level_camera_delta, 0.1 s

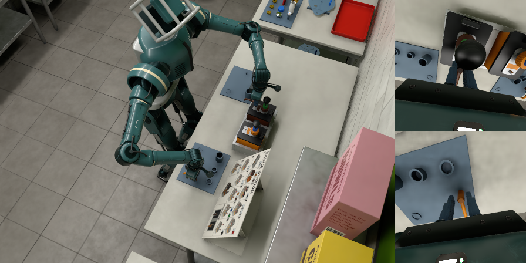R -36 1634 721, 0 100 0, -41 0 -91, 28. L 273 1509 1069, 0 100 0, -40 0 -92, 14. Base. Camera 1679, -1 86 51, 100 2 0

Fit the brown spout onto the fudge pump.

L500502500500500500486
